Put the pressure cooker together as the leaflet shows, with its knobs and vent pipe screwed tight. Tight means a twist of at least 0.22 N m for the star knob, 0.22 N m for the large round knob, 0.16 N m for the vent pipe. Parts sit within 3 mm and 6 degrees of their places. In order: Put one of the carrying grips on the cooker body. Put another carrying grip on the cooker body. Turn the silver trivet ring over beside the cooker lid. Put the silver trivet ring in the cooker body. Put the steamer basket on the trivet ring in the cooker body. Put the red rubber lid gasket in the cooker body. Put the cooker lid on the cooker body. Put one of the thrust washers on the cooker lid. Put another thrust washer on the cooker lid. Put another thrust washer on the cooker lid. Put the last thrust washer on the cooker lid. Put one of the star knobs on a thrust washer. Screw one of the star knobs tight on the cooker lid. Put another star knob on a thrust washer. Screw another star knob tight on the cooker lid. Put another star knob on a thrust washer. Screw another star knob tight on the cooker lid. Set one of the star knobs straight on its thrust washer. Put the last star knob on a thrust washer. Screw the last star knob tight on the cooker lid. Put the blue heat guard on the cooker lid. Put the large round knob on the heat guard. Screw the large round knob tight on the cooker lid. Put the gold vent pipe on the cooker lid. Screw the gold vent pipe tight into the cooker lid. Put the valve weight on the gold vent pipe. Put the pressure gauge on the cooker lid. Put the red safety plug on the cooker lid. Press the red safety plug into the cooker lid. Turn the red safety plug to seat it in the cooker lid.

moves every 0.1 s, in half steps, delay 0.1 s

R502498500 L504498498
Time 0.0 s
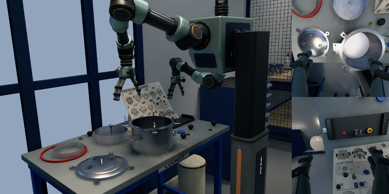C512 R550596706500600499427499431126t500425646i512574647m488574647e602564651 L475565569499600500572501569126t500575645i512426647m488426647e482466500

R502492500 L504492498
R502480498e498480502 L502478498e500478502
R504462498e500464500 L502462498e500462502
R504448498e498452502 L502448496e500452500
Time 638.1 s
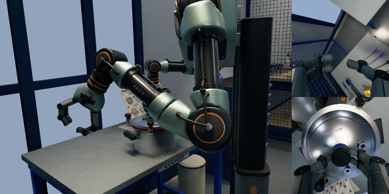C512 R508590579500600498401500486038t500472645i512527647m488528647e584533598 L444562433443581512579559484025t500522630i512480631m488480630e536552388

R502500498500616500500
R502498498500618500500t500509498i500493499m500493499
R502498498500618500500t500510497i500493498m500493498
R502498498500618500500
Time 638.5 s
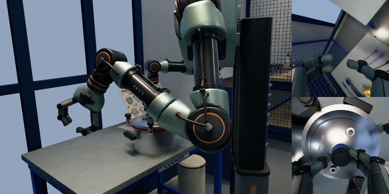C512 R508590578499600499423500564038t500472645i512527647m488528647e584533598 L444562433443581512579559484025t500522630i512480631m488480630e536552388

R502498498500616500500
R502498498500618500500
R502498498500616500500
R502498498500616500500
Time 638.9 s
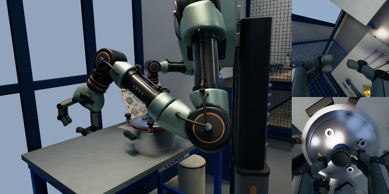C512 R507590578498600500498500600037t500473645i512527646m488528646e584534597 L444562433443581512579559484025t500522630i512480631m488480630e536552388

R502498498500616500500
R502498498500616500500
R504498498500606500500
R504498498500572500500
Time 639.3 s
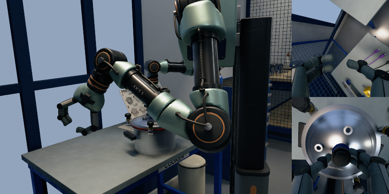C512 R506590578499600502572499569037t500473645i512527646m488528646e584534597 L444562433443581512579559484025t500522630i512480631m488480630e536552388

R504498496500528500500
hold
hold
Rt500508498i500494499m500494499
R502498496498496500500t500503500i500498500m500498500
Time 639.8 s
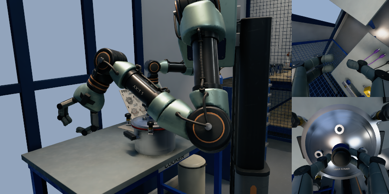C512 R506590578500600502586499552037t500472645i512527646m488528646e584534597 L444562433443581512579559484025t500522630i512480631m488480630e536552388

R502498496498494500500t500499500i500501500m500501500
R502498496500484500500t500498500i500502500m500502500
R502498496500448500500t500497500i500503500m500503500
R502498498500408500500t500496500i500504500m500504500
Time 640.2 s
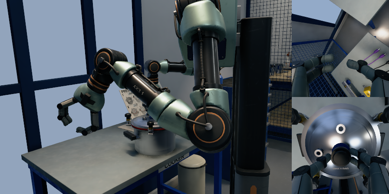C512 R507590577500600501580500559042t500470645i512529647m488529646e584534597 L444562433443581512579559484025t500522630i512480631m488480630e536552388

R502498500500388500500
R504498500500384500500
R504498498500384500500t500498500i500502500
R504498498500382502500
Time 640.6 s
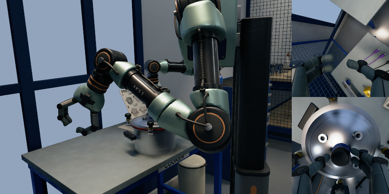C512 R508590578499600501513500599048t500467645i512532647m488533646e584534597 L444562433443581512579559484025t500522630i512480631m488480630e536552388

R504498498500384502500
R504498500500386500500
R502498500500384500500
R502498500500384500500
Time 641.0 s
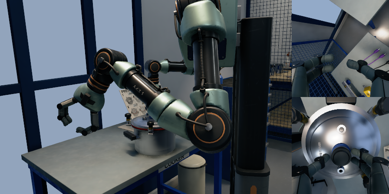C512 R508590578499600499435500576050t500466645i512533647m488533646e584533598 L444562433443581512579559484025t500522630i512480631m488480630e536552388

R502498500500382500500
R502498500500384500500
R502498500500382500500m500501500
R504498500500386500500
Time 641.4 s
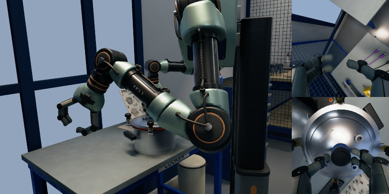C512 R508590579500600498400500502050t500466645i512533647m488533646e584533598 L444562433443581512579559484025t500522630i512480631m488480630e536552388

R502498500500384500500
R502498500500382500500
R500498500500382500500
R500498500500384500500
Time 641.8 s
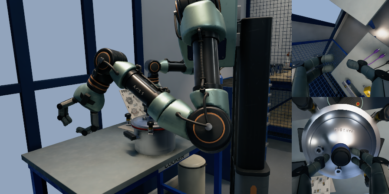C512 R507590580501600499433500426050t500466645i512533647m488533646e584533598 L444562433443581512579559484025t500522630i512480631m488480630e536552388

R500500500500386500500
R500500498500382500500
R500498498500382500500
R500498498500384502500
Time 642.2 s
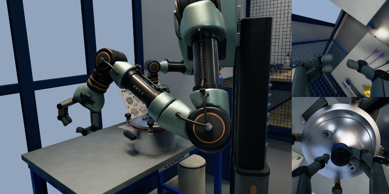C512 R506590580502600500510499400050t500466645i512533647m488533646e584534597 L444562433443581512579559484025t500522630i512480631m488480630e536552388

R502498498500382502500
R502498498500384500500
R502498498500384500500
R502498498500390500500
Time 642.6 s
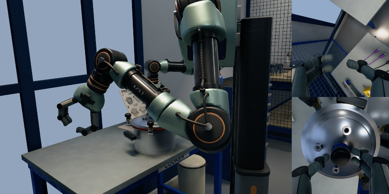C512 R506590579501600501581499442050t500466645i512533647m488533646e584534598 L444562433443581512579559484025t500522630i512480631m488480630e536552388

R502498498500432500500
R502498498500472500500
hold
hold
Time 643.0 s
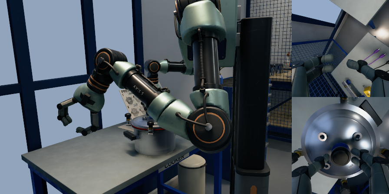C512 R506590578501600501598499480050t500466645i512533647m488533646e584534597 L444562433443581512579559484025t500522630i512480631m488480630e536552388

Rt500504500i500496500m500496500
R500500498500504500500t500505500i500495500m500495500
R500500498500506500500t500505500i500495500
R502498500500516502500t500505500i500495500m500495500
R502498500502552500500t500500501i500495500m500495500
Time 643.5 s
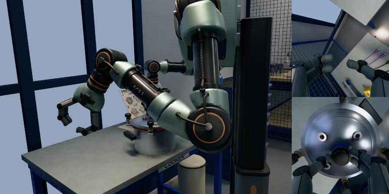C512 R506590578501600501597499476042t500470645i512529647m488529646e584535597 L444562433443581512579559484025t500522630i512480631m488480630e536552388

R502498500500592500500t500501500i500499500m500500501
R502498500500610500500t500504498i500498499m500498499
R502498500500614500500t500509498i500495499m500496499
R502498498500618500500t500507498
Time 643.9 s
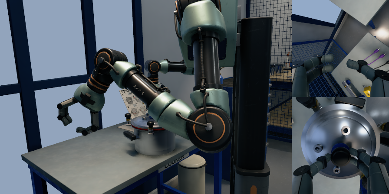C512 R506590579502600500564499423039t500471645i512528647m488528647e584534597 L444562433443581512579559484025t500522630i512480631m488480630e536552388

R502498498500618500500t500508499i500494499m500495499
R502498498500618500500t500508498m500494498
R502498498500618500500t500509497i500493498m500493498
R504498498500618500500
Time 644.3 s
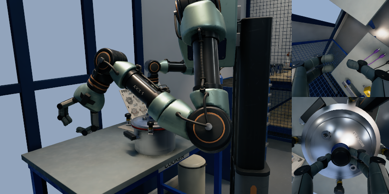C512 R507590580501600499483499401038t500472645i512527647m488527646e584534598 L444562433443581512579559484025t500522630i512480631m488480630e536552388

R504498498500616500500t500510497i500492498m500492498
R502498498500614500500t500510498
R502498498500616500500
R502498498500616500500
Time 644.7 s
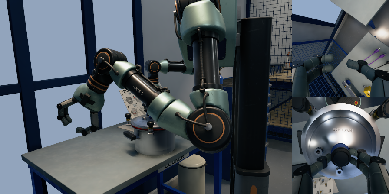C512 R508590580500600498416499446038t500472645i512527646m488527646e584533598 L444562433443581512579559484025t500522630i512480631m488480630e536552388

R502498498500618500500
R502498498500616500500
R502498498500616500500
R502498498500618500500
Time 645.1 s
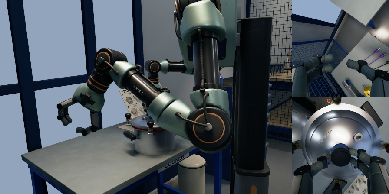C512 R508590579499600499404500528038t500472645i512527646m488527646e584533598 L444562433443581512579559484025t500522630i512480631m488480630e536552388

R502498498500618500500
R502498498500614500500
R502498498500616500500
R502498498500618500500
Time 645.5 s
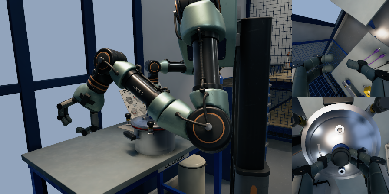C512 R508590578499600499457500590038t500472645i512527646m488527646e584534597 L444562433443581512579559484025t500522630i512480631m488480630e536552388

R502498498500618500500
R502498498500616500500
R502498498500616500500
R502498498500618500500
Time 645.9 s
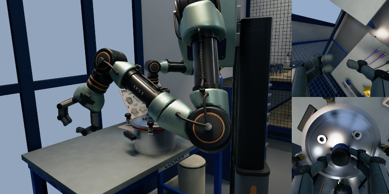C512 R507590577499600501540500592038t500472645i512527646m488527646e584534597 L444562433443581512579559484025t500522630i512480631m488480630e536552388

R500498498500608500500
R502498498500568500500
R502498498500526500500
hold
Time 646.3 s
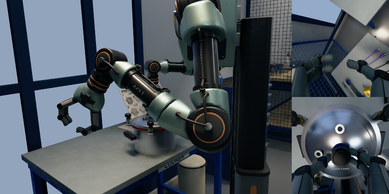C512 R506590578499600501586500552038t500472645i512527646m488527646e584534597 L444562433443581512579559484025t500522630i512480631m488480630e536552388

hold
Rt500508498i500494499m500494499
R502498498500498500500t500503500i500498500m500498500
R502498498500496500500t500499500i500501500m500501500
R502498498500486500500t500498500i500502500m500502500
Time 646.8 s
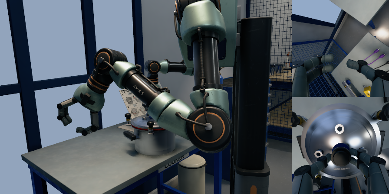C512 R506590578500600501585500552039t500472646i512528647m488528646e584534597 L444562433443581512579559484025t500522630i512480631m488480630e536552388

R502500498500448500500t500497500i500503500m500503500
R502500498500408500500t500496500i500504500m500504500
R504498498500388500500t500496500m500504500
R504498498500384500500
